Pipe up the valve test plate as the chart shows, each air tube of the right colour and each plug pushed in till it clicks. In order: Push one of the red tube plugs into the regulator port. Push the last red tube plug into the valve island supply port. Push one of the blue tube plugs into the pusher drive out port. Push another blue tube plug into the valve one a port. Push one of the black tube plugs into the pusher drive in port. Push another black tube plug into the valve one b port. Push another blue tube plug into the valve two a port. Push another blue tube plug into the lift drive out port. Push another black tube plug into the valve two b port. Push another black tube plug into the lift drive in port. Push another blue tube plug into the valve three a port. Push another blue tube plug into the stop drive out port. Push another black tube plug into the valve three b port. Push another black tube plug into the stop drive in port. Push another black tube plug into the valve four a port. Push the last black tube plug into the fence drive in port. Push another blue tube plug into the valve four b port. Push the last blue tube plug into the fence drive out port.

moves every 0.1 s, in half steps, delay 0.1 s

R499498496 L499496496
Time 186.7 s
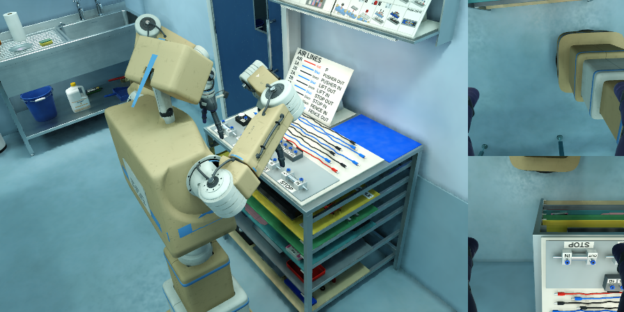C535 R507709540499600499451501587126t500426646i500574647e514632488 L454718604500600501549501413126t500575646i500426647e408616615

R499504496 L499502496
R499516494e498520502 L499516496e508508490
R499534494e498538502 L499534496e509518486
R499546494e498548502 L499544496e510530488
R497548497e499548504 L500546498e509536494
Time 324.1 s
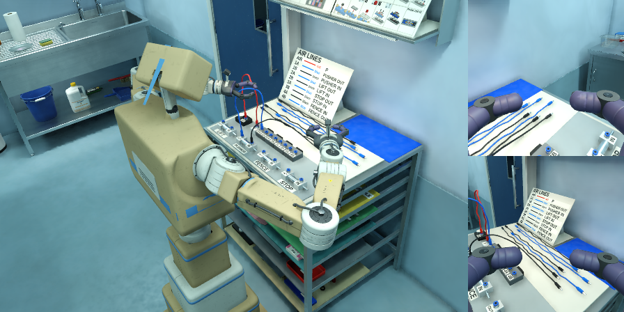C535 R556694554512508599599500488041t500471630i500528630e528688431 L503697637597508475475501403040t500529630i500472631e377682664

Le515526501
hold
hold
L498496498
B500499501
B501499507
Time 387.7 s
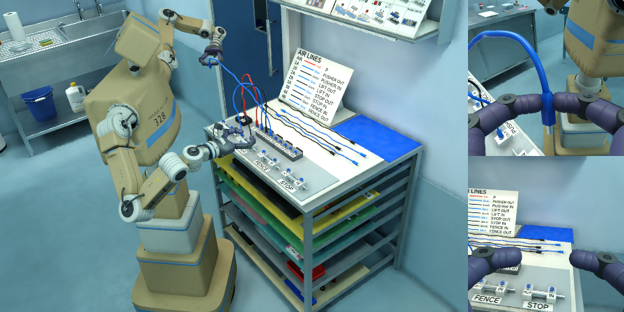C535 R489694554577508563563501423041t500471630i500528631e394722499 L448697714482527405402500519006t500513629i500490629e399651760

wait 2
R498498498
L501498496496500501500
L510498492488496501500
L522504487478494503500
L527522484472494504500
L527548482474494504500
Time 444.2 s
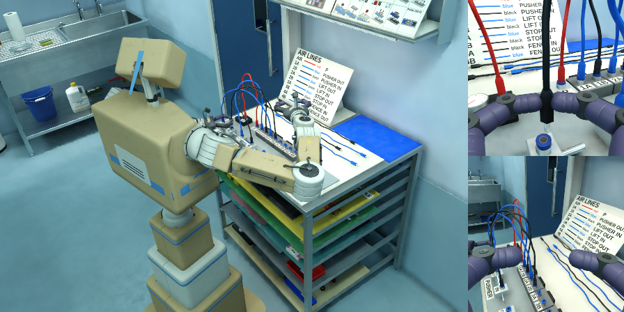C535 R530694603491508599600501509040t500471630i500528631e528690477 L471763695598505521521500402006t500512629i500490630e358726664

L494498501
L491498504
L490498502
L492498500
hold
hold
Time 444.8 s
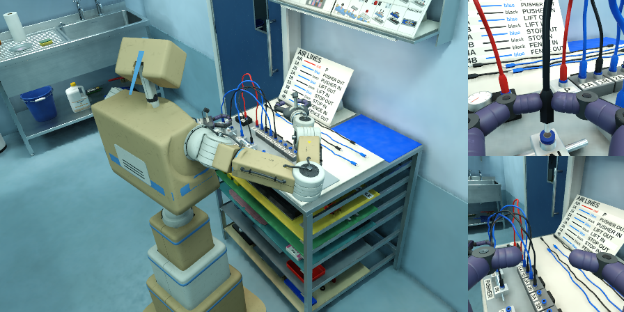C535 R530694603491508599600501509040t500471630i500528631e528690477 L470763696598505521521500402006t500512629i500490630e357725664

hold
L500500500t500488493i500520486
L500502500
L502508500
L504512499
L502510500
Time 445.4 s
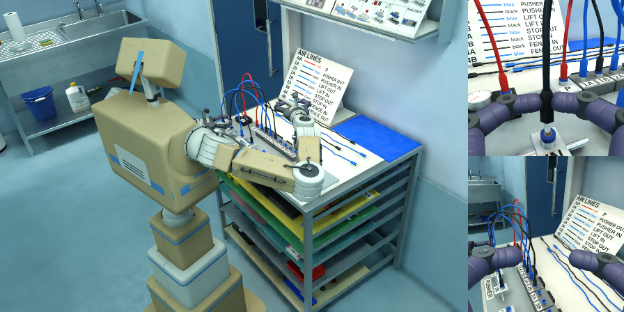C535 R530694603491508599600501509040t500471630i500528631e528690477 L470764696598505521521500402006t500512629i500490630e358726663

L500506500
L496504499
L494506499
L494508499
L496508499
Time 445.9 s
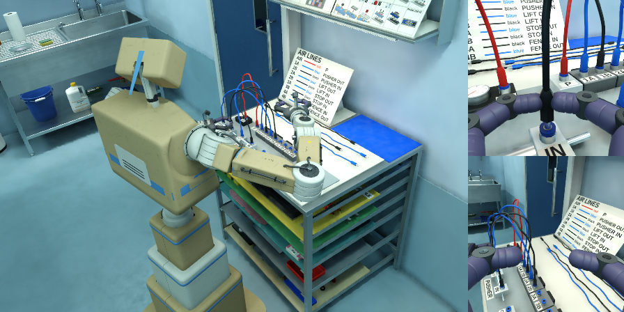C535 R530694603491508599600501509040t500471630i500528631e528690477 L470767696598505521521500402006t500512629i500490630e360728662

L496512499
L498512498
L498516498
L496518499
L496518499
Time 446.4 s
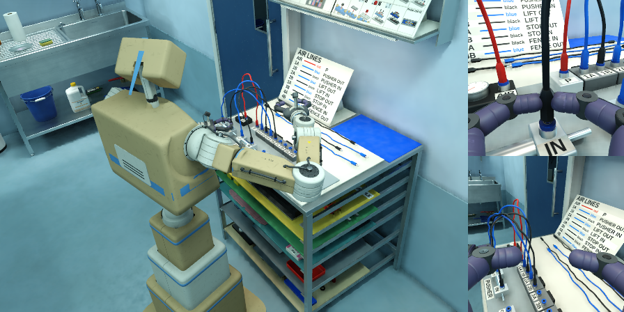C535 R530694603491508599600501509040t500471630i500528631e528690477 L471768696598504521521501402006t500512629i500490630e361729661

hold
L496506499
L496502499
hold
hold
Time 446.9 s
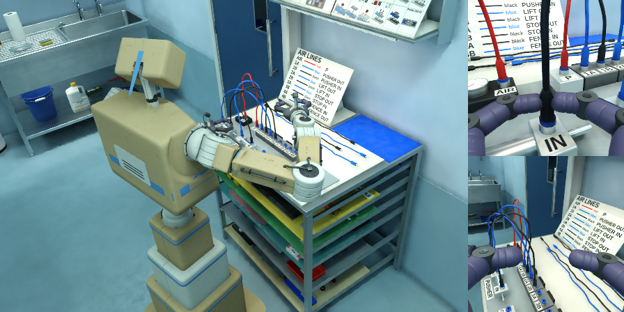C535 R531694603491508599600501509040t500471630i500528631e528691477 L470769696598505521521500402006t500512629i500490629e361729661

L496500499t500489494i500518488
L495498497t500492496i500514492
L495496497t500494497i500511494
L495494497t500496498i500509495
Lt500497499i500507496
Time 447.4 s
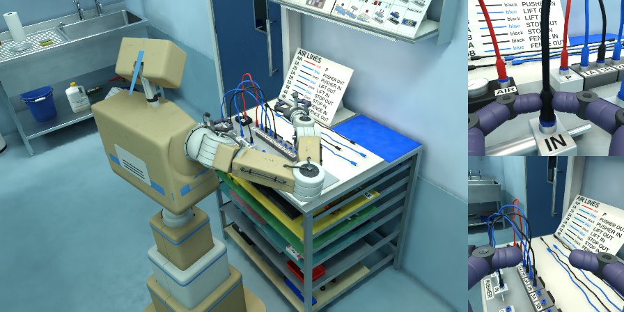C535 R531694603491508599600501509040t500471630i500528631e528690477 L470769696598505521521500402006t500512630i500490630e361729661

L498494498
Lt500497499i500506497
Lt500498499i500505497
Li500504498
Lt500499499i500502499
Lt500501500i500499500
Lt500503500i500497500
Lt500505500i500495500
Lt500508500i500491500
Lt500505500i500493500
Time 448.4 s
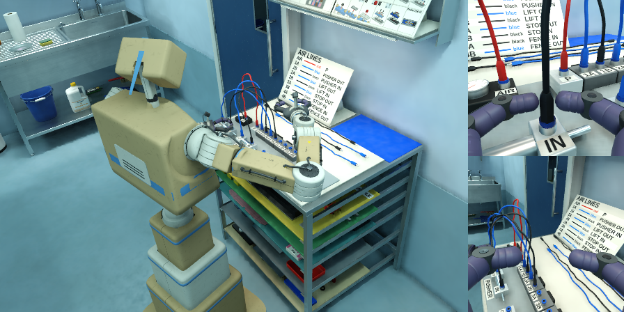C535 R530694603491508599600501509040t500471630i500528631e528690477 L470769696598505521521500402016t500517631i500485631e360729661

Li500496500
Lt500499500
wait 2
L491494498
L485488495
L472474494t500500499e472480514
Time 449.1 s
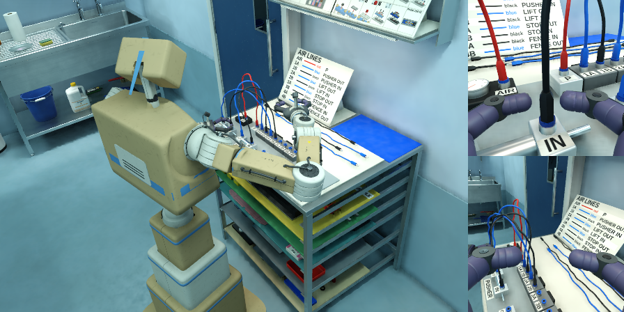C535 R530694603491508599600501509040t500471630i500528631e528690477 L470769696598505521521500402024t500520631i500480631e360729661

L461458492t500506500i500494500e456466522
L462428494t500509500i500492500
L468400495t500507500
L478380495
L491380496
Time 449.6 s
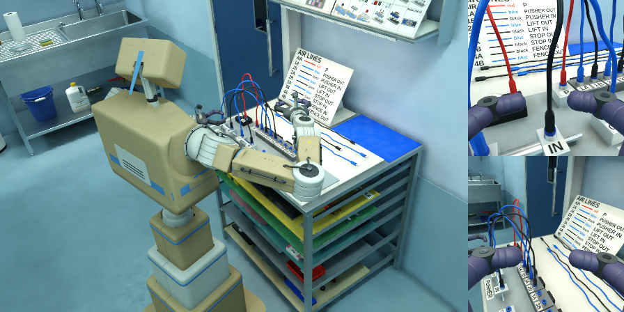C535 R530694603491508599600501509040t500471630i500528631e528690477 L461754695597505522522500402038t500528630i500473631e346718667

L498378498
L500380498
L500380498500504500500e479438515
L499380494500508500500e483436514
L498394482500516500500
